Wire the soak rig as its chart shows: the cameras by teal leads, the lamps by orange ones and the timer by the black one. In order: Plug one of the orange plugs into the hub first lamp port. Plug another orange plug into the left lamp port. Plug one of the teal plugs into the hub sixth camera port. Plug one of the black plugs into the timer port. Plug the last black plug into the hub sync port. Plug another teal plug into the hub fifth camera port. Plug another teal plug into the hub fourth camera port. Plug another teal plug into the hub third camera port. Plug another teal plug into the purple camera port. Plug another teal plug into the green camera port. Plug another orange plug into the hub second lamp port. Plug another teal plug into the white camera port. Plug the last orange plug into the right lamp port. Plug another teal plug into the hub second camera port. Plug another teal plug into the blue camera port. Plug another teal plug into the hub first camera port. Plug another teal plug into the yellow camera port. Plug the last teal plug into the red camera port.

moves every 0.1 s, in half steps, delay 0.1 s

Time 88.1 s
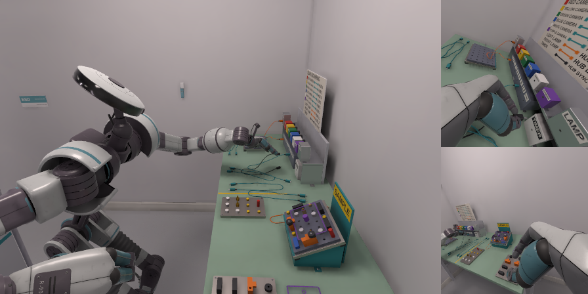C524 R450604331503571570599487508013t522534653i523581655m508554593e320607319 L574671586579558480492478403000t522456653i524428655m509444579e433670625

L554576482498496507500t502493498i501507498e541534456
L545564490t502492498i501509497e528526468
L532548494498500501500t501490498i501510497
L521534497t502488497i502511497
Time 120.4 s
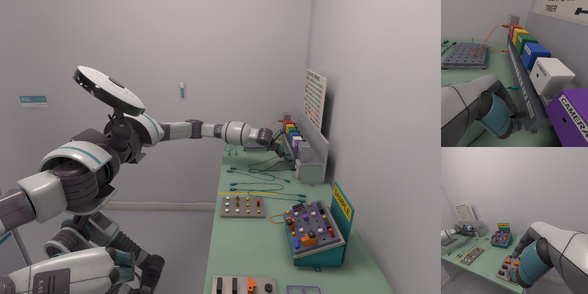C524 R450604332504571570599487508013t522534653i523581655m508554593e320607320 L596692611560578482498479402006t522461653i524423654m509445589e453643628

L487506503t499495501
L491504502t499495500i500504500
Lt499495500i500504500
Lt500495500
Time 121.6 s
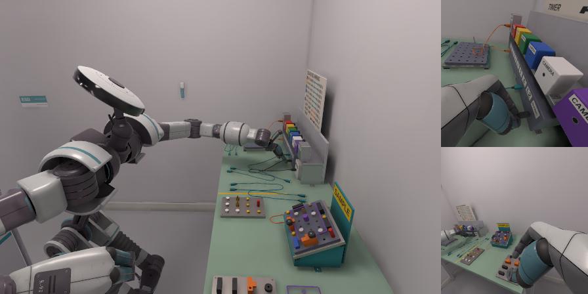C524 R450603332504571570599487508013t522534653i523581655m508554593e320607319 L594693612560578482498479402000t521454653i524430655m509445592e451642629

L513498497m500500496
L517500495m500500496
L519500494t503489497i502511496m500500496
L517500493m500500496
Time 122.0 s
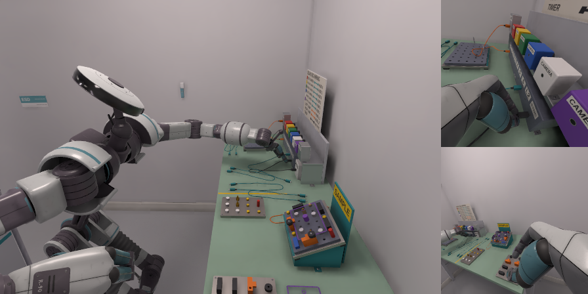C524 R449603332504571570599487508013t522534653i523581655m508554593e320607319 L595693612560578482498479402000t519451653i524430655m509446587e452643629

hold
Lm500500496
hold
Lm500500497
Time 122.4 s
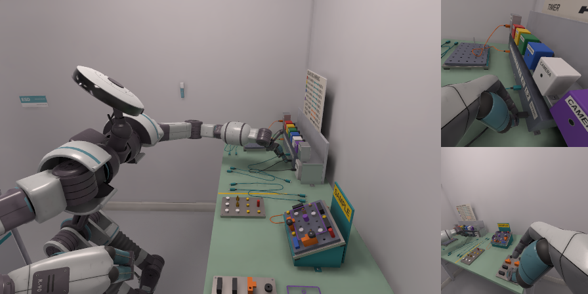C524 R449603332504571570599487508013t522534653i523581655m508554593e320607319 L595693612560578482499479402000t518450653i524429655m509446583e453643628

Lt504489496i502514495m500499498
L516500491t505488496i503515495
L516500488t505487496i503516495m500498498
L517498485m500499499
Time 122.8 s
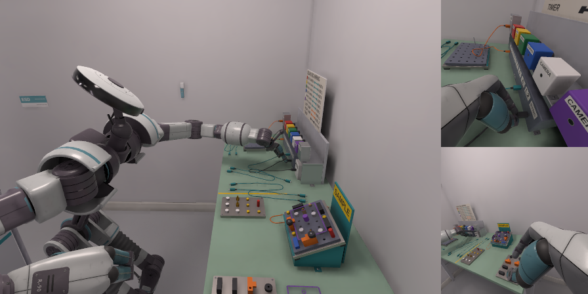C524 R449603332504571570599487508013t522534653i523581655m508554593e320607319 L595693612560578483499479402000t518450652i524429655m509445580e453643628

hold
L518502490
L513508494
L511504498
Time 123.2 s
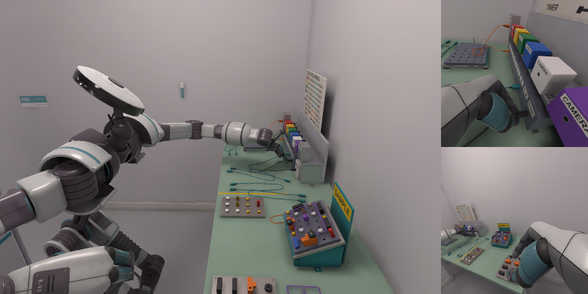C524 R449603332504571570599487508013t522534653i523581655m508554593e320607320 L596693611560578483499479402000t519450653i524428656m509444579e454644628

L513502499
L513498497
hold
L512500492
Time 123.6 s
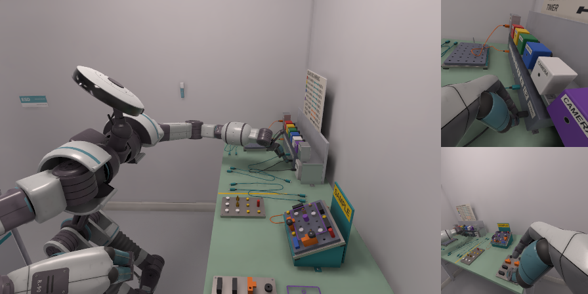C524 R449603332504571570599487508013t522534653i523581655m508554593e320607319 L596693611560578482499479402000t519450653i524429656m509444579e453644628

L512502492
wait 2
L507502496t503489496i502514495m500500501
L503500500t503499498i501506497m500500502
Lt502509500i499496499m500500507
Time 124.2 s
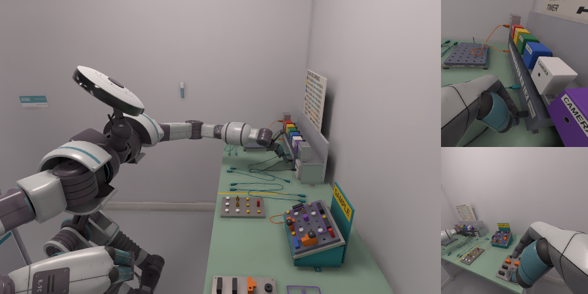C524 R449603332504571570599487508013t522534653i523581655m508554593e320607320 L596693611560578482499479402000t519450653i524429655m509444579e453644628

Lt502512501i499492500m500501508
L503498497t502512501i499491500
Lt500507501i499493500m500500504
Lt500502500i500498500m500500503
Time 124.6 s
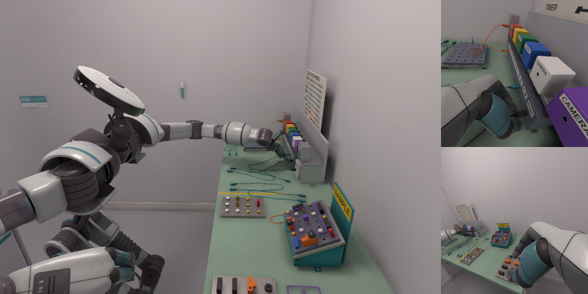C524 R450604332504571570599487508013t522534653i523581655m508554593e320607320 L596693611560578482498479402009t522462653i523421655m509445587e453643628

hold
Li500502500m499500503
hold
Lm500500502
L496496501t500502500i500498500m500500502
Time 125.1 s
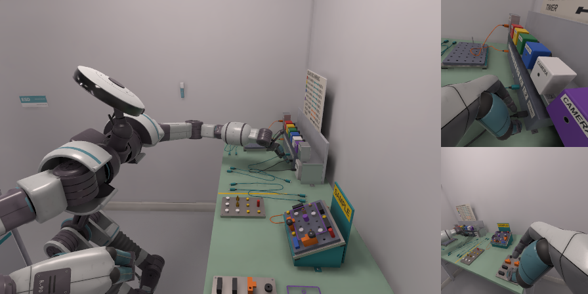C524 R450603332504571570599487508013t522534653i523581655m508554593e320607320 L596693611560578482498479402009t521463653i523421655m508445591e453643628

L490488504m500501502
L481476506
L474466510e482470519
L466462506500506500500
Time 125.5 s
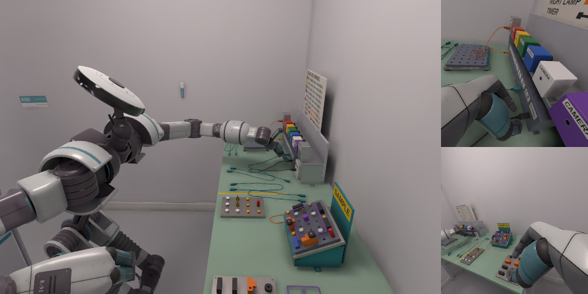C524 R450604332504571570599487508013t522534653i523581655m508554593e320607320 L593690612560578482498479402012t521465653i523419655m508446593e451642629

L460462500500520500500
L455468491500534503500
L454466487501540502500
L454466484500542500500
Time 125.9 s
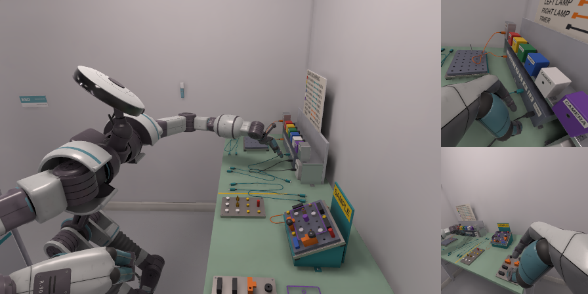C524 R450603332504571570599487508013t522534653i523581655m508554593e320607319 L585682611557578473483479404012t521465653i523419655m508446593e442633636

L456466483498542501500
L460468485500542503500
L463472482501542502500
L466474482500544500500
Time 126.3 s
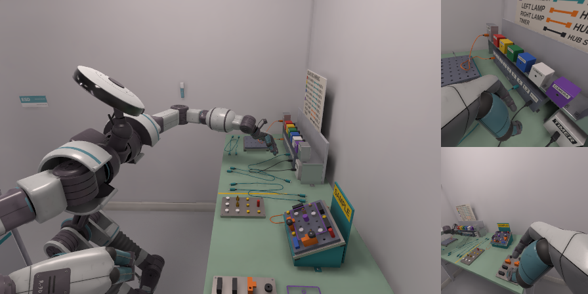C524 R450603332504571570599487508013t522534653i523581655m508554593e320607320 L576676607546579460457480412012t521465653i523419655m508446593e431622641

L467474481498544501500
L470476481498542501500
L473478478500542500500
L473482478500542500500
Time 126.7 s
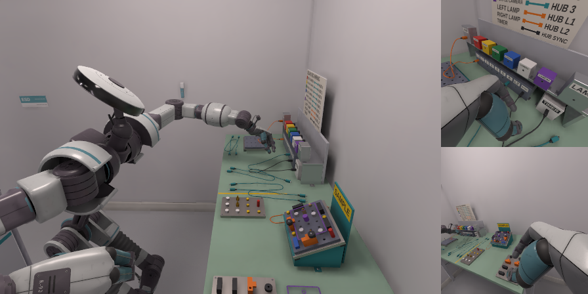C524 R450603332504571570599487508013t522534653i523581655m508554593e320607320 L569671602532579448434480428012t521465653i523419655m508446593e423614644

L476484479500542500500
L477486477500542500500
L479488476500542500500
L479490476500542500500
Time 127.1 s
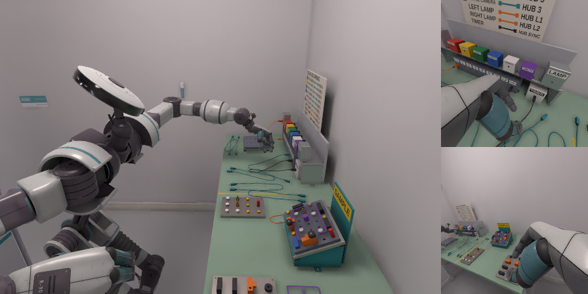C524 R450603332504571570599487508013t522534653i523581655m508554593e320607320 L564668598518580443418481447012t521465653i523419655m508446593e420611644

L480494475500544500500
L480496475499544498500
L480498475499542498500
L480500475499542498500
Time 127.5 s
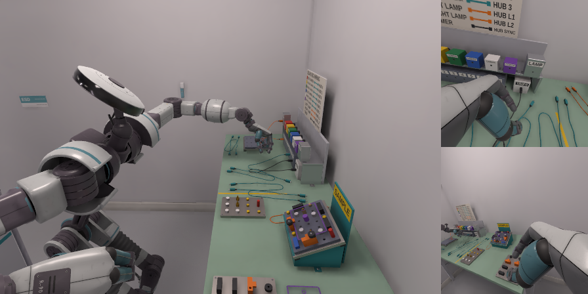C524 R450604332504571570599487508013t522534653i523581655m508554593e320607320 L558667592499580440405481476012t521465653i523419655m508446593e421612644

L479502473499542498500
L479504473497542497500
L478506474497542497500
L476510473496542498500
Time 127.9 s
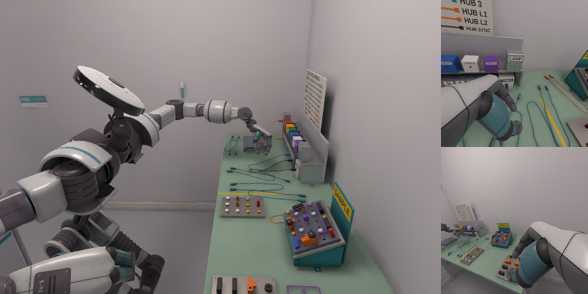C524 R450604332504571570599487508013t522534653i523581655m508554593e320607320 L553667587484580442402483505012t521465653i523419655m508446593e424615643

L476512473496542498500
L475512474496540498500
L475514474496540498500e530526489
L473518473494542500500e532526488
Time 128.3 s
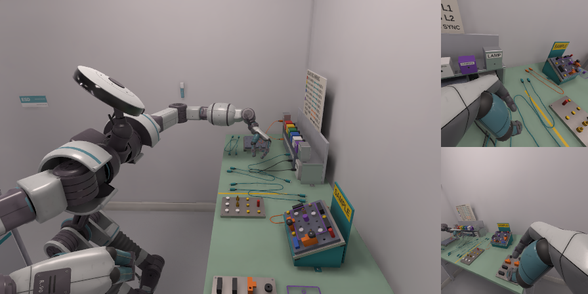C524 R450603332504571570599487508013t522534653i523581655m508554593e320607320 L548669582471579446406485530012t521465653i523419655m508446593e429620642

L473520473494542500500e538530485
L472522474494542500500
L472524474494540500500
L472528474494540500500
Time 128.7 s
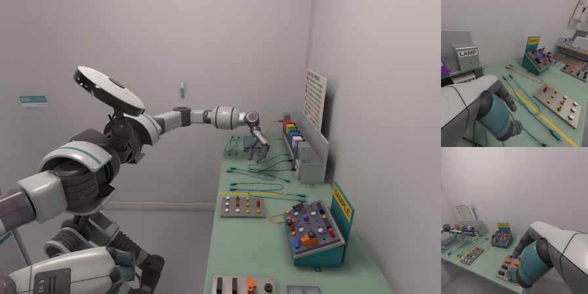C524 R450603332504571570599487508013t522534653i523581655m508554593e320607319 L542673576456578455420489559012t521465653i523419655m508446593e435625640

L471530473494540502500
L471532473494542502500
L471536473494542502500
L469540474494542502500
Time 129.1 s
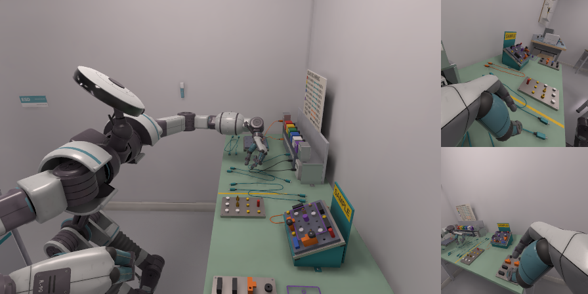C524 R450603332504571570599487508013t522534653i523581655m508554593e320607319 L535679571445576466440492579012t521465653i523419655m508446593e441633636

L469546474494540502500
L473546476494538502500
L477542477497532503500
L483532483497524503500
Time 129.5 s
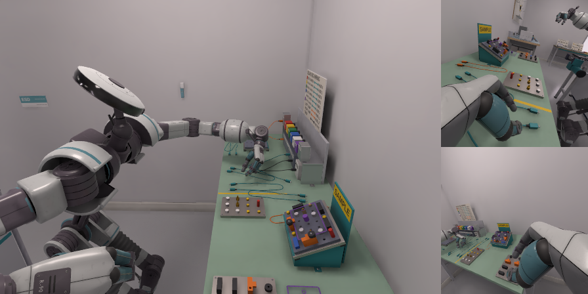C524 R450603332504571570599487508013t522534653i523581655m508554593e320607319 L529688566437574479463495593012t521465653i523419655m508446593e448641631

L488524489498516501500
L493516495498510501500
hold
hold
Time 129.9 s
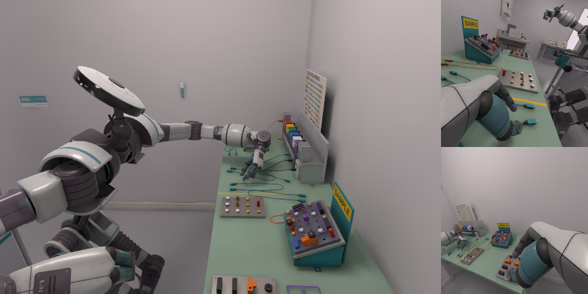C524 R450603332504571570599487508013t522534653i523581655m508554593e320607319 L526692565434573485474496596012t521465653i523419655m508446593e451645628

hold
hold
L476504494502504499500
L454510490502508499500
L443516486501512502500e475486517
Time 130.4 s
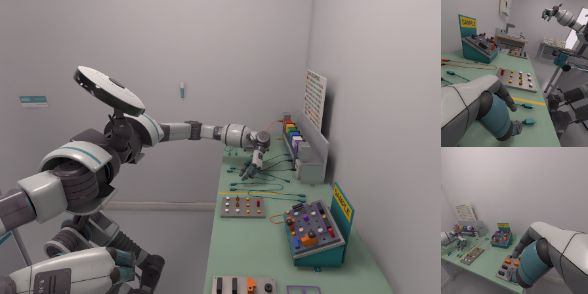C524 R450604332504571570599487508013t522534653i523581655m508554593e320607320 L524693564434574486475496597012t521465653i523419655m508446593e451645629

L450520488500510500500
L466524492500506500500
L483528496
L494528500
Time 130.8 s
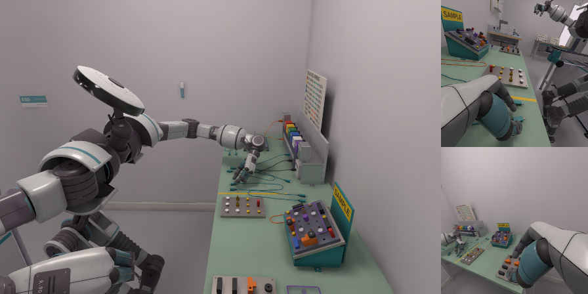C524 R450604332504571570599487508013t522534653i523581655m508554593e320607320 L515697562433574491481495598012t521465653i523419655m508446593e446643632

L500526500
L500516500
hold
Li499499500
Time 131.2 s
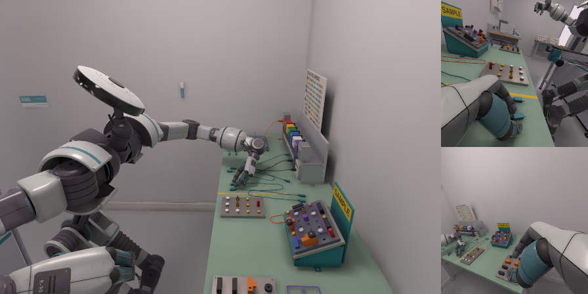C524 R450603332504571570599487508013t522534653i523581655m508554593e320607320 L515701562433574490481496598012t522465653i524420655m508446593e446644631

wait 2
Lt500496500i500502500
Lt500495500i500503500
hold
Lt499496500i500504500
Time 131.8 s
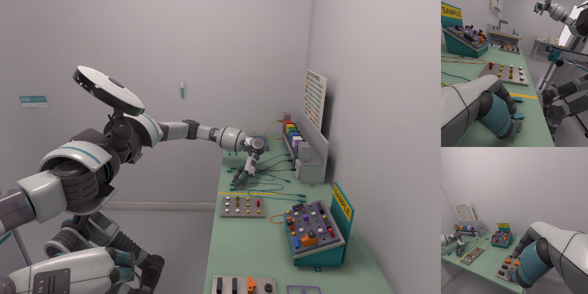C524 R450604332504571570599487508013t522534653i523581655m508554593e320607320 L515701562433574490481496598008t522462653i524421655m508446593e446644631

Lt499496500i500504500
Lt499496500
Lt499495500i500504500
Lt498495500i500504501
